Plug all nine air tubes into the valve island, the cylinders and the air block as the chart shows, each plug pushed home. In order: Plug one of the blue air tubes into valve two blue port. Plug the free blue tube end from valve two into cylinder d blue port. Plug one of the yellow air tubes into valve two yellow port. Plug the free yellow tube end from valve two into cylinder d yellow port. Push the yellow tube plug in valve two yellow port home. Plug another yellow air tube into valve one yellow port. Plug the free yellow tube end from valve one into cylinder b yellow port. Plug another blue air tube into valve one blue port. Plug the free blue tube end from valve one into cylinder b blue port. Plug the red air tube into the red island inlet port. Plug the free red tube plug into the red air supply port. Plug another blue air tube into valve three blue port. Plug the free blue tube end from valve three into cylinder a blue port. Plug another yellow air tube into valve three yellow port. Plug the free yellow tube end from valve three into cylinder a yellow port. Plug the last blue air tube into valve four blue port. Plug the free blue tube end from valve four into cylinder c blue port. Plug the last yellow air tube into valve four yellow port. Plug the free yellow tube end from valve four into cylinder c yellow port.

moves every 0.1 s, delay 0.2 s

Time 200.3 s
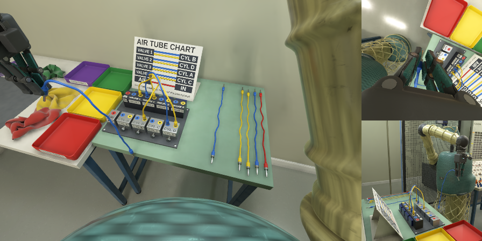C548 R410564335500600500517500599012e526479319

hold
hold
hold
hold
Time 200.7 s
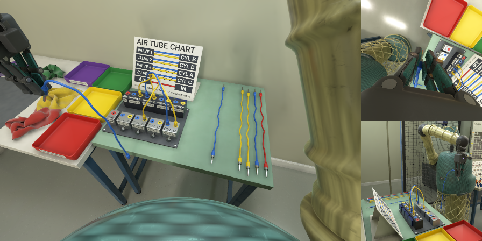C548 R410564335500600500517500599012e526479319

hold
hold
hold
hold
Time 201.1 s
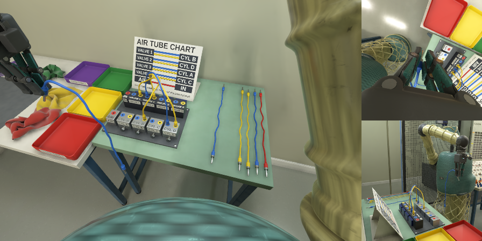C548 R410564335500600500517500599012e526479319

hold
hold
hold
hold
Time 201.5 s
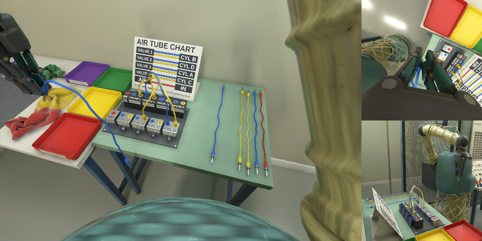C548 R410563335500600500517500599012e526479319

hold
hold
hold
hold
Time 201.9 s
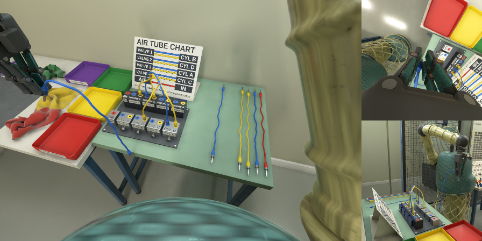C548 R410564335500600500517500599012e526479319

hold
hold
R501501501500500499500
R503504504500498498500
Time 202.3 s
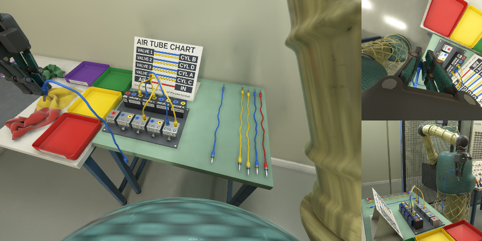C548 R410564335500600500517500599012e526479319

R504510509499496496500
R505515514499495494500
R506519519499495492500
R508521522500494491500e486513508
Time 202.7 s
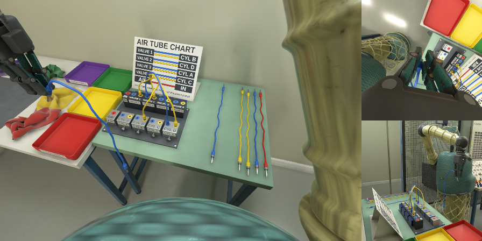C548 R411566337503600499514500599012e525480320

R508521523500493491500
R507520523500492491500e488521515
R507518524500492491500e491526521
R508517526501493491500
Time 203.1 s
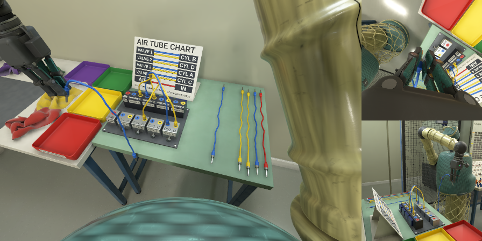C548 R414574346515599499505501600012e519487325

R507517527501492491500
R506516525501492491500
R506514525502492492500
R507514526502492492500
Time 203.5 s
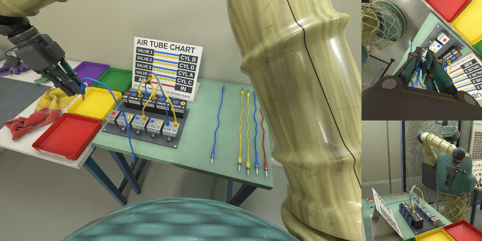C548 R417583357528596501493501600012e514497332

R507513526502492493500
R506513525502492493500
R505514525502492494500
R506515525502492494500
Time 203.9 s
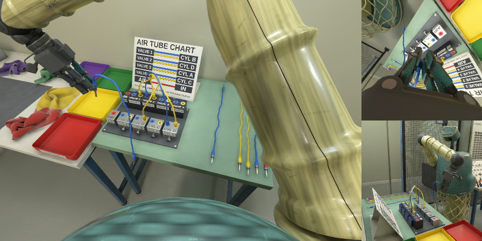C548 R420589369539592507481501598012e509503334

R509515526502493495500
R509517525502493496500
R509516524502493496500
R508516523502493496500
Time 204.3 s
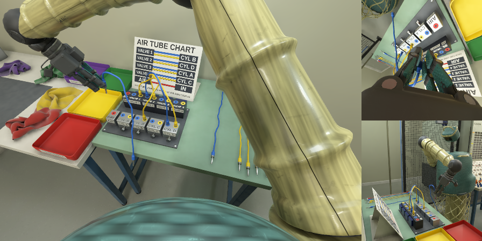C548 R423595380545588513470501596012e506508336

R509516523502492496500
R510517524502492497500e503513509
R510518524502493497500e507520514
R509518525502494497500
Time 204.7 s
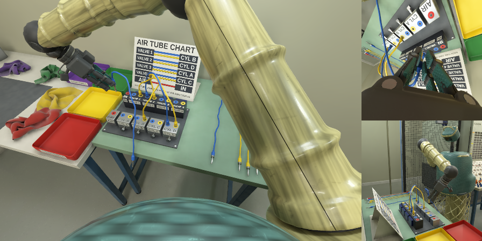C548 R427603391549585520460501592012e505514339

R508519523502493498500
R507518520502493499500
R509519520501493499500e508515510
R510521521500494499500e514523516
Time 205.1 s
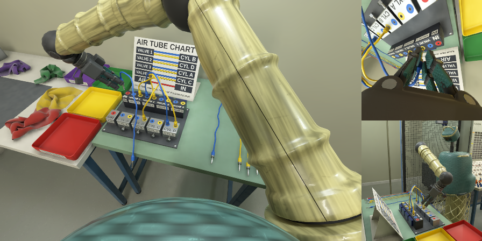C548 R431611401550582527451500587012e507521343

R509523517500495500500
R506521511501497500500
R502514504501498500500
R500508501
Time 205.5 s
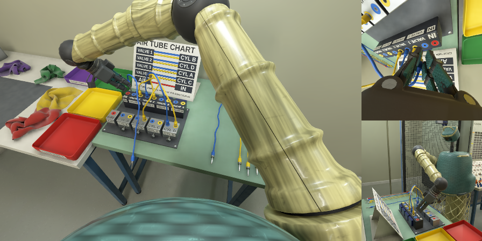C549 R435620410548582532444501583012e511529349

R501504501
hold
hold
hold
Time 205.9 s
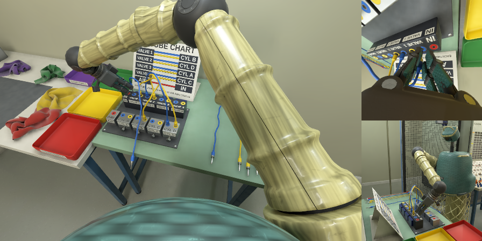C548 R436625411547582533443500582012e511532350

hold
hold
R500501501499500501500
R500502501
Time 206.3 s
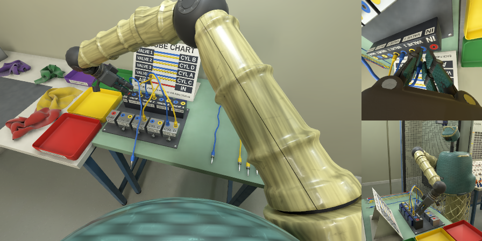C548 R436625411547582533443500582012e511531350

R501502501
R501502500
R500502499
R500503499
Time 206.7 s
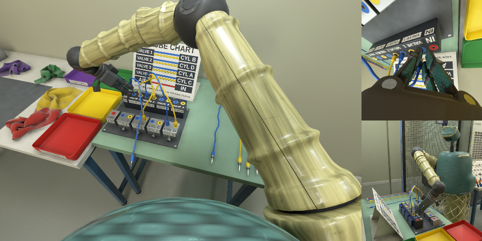C548 R436626412546582533443500582012e512532350

R501504500
R501504500
R500504499
R500505499
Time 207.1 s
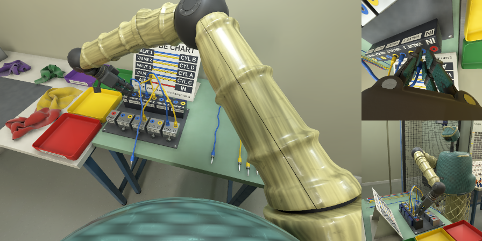C548 R436627412546582533443500582012e512533351

hold
hold
hold
R500500500498500503514
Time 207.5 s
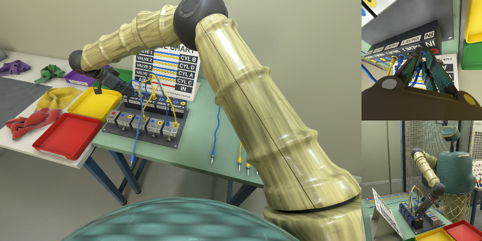C548 R436629412546582533442500582012e512534351

R500500500496500505505
R501499501494500508500
R500499500492500511500
R501498500491500512500
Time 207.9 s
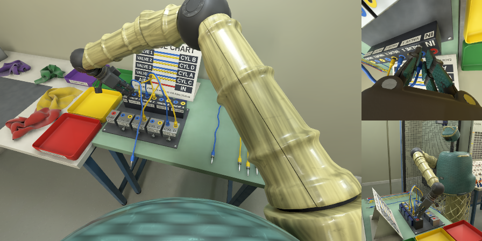C548 R436629412543585531443500582012e514534352

R501498501491500512500
R502498501492500512500
R502499500492500512500
R501499500493500510500
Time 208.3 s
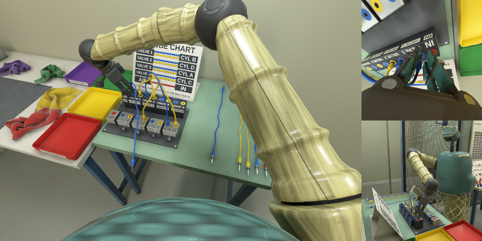C548 R436628412529594520443500582017e525536356

R501500501495500507500
hold
hold
R500499500
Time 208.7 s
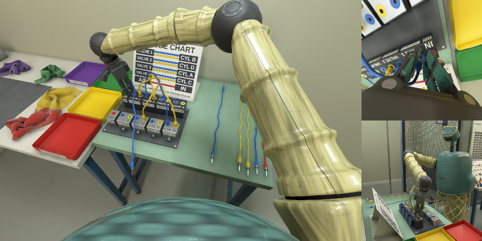C548 R437628412515598510442500582017e534539359

hold
hold
hold
hold
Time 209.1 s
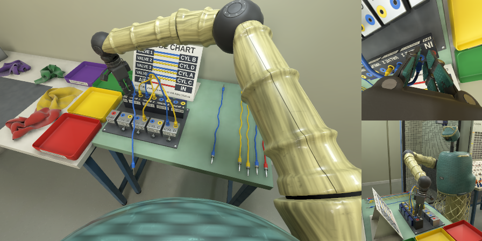C548 R437628412514598510442500582017e535539359

hold
hold
hold
hold
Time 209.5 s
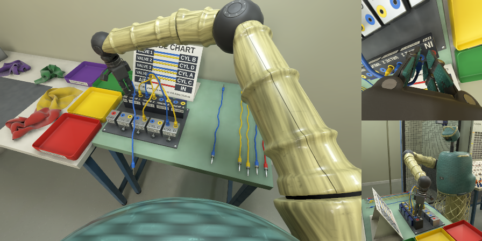C548 R437628412514598510443500582017e535539359

hold
R500500500500500500482
hold
hold
